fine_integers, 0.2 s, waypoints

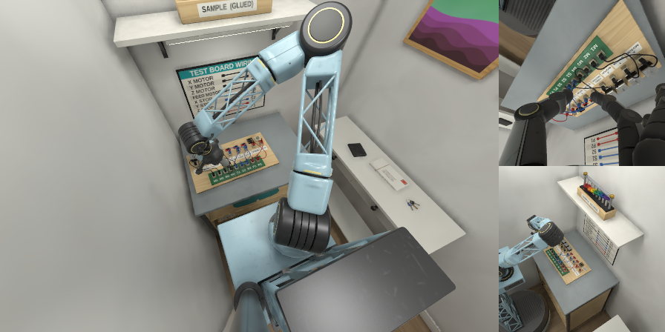R 489 147 214, 22 -23 -95, 77 64 2, 31, tips 0 -28 176, 30 124 157, 0 26 178, -30 124 157. Base. Camera 4 178 900, 50 -20 -84, -37 -93 0
48866,14660,21419,12061,25627,-1712,3077,0,-2809,17623,3034,12432,15668,0,2598,17800,-3034,12429,15727,0,0,0

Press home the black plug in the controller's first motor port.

49386,12625,22888,13817,25525,-1671,3688,0,-3209,17623,3034,12368,15733,0,2997,17800,-3034,12475,15753,11,-11,-1
